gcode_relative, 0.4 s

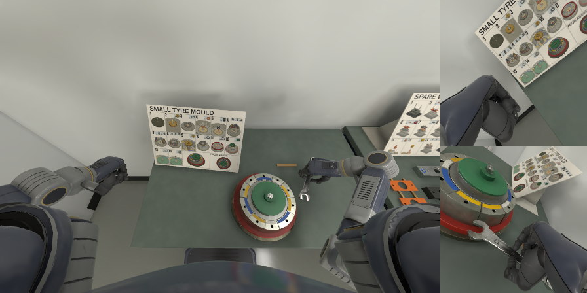R 359 -370 82, 2 5 -100, 40 91 5, 5, tips 18 32 106, 18 59 108, 6 43 70, -10 41 62, -21 40 57. L 326 347 174, 0 0 -100, -99 17 0, 0, tips 21 -44 81, 17 -46 124, 6 -44 74, -10 -40 66, -22 -39 60. Base. Head 0 56. Camera 103 0 705, 56 0 -83, 0 -100 0

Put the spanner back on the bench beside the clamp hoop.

T1 G91 G1 X-69.0 Y-15.4 Z-37.9 A0.1 B-0.2 C18.1 S0.3
